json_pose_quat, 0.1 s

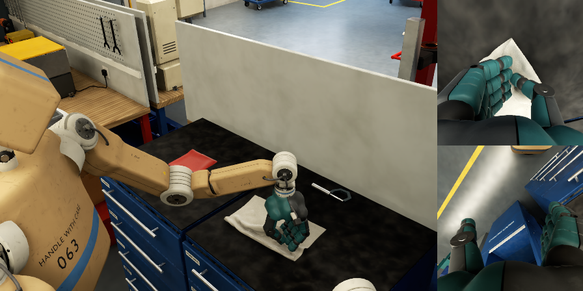R 660 -242 179, 0 0 -100, 0 100 0, 156, tips 0 -96 181, 43 93 184, 14 93 184, -14 93 184, -43 93 184. L 589 362 28, 1 0 -100, -96 -29 -1, 0, tips 0 13 180, 43 -6 183, 14 -5 183, -14 -6 183, -43 -5 183. Camera 521 -673 1001, -10 85 -52, 99 7 -7
{"right": {"position": [0.660, -0.242, 0.179], "rotation": [0.001, 0.000, -1.000, 0.001], "gripper": 0.156, "thumb": [0.000, -0.096, 0.181], "index": [0.043, 0.093, 0.184], "middle": [0.014, 0.093, 0.184], "ring": [-0.014, 0.093, 0.184], "little": [-0.043, 0.093, 0.184]}, "left": {"position": [0.589, 0.362, 0.028], "rotation": [0.004, -0.803, 0.596, -0.006], "gripper": 0.000, "thumb": [0.000, 0.013, 0.180], "index": [0.043, -0.006, 0.183], "middle": [0.014, -0.005, 0.183], "ring": [-0.014, -0.006, 0.183], "little": [-0.043, -0.005, 0.183]}}

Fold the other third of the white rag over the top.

{"left": {"position": [0.589, 0.362, 0.030], "rotation": [0.003, -0.803, 0.595, -0.004], "thumb": [0.000, -0.010, 0.168], "index": [0.043, 0.004, 0.179], "middle": [0.014, 0.004, 0.179], "ring": [-0.014, 0.005, 0.179], "little": [-0.043, 0.004, 0.179]}}
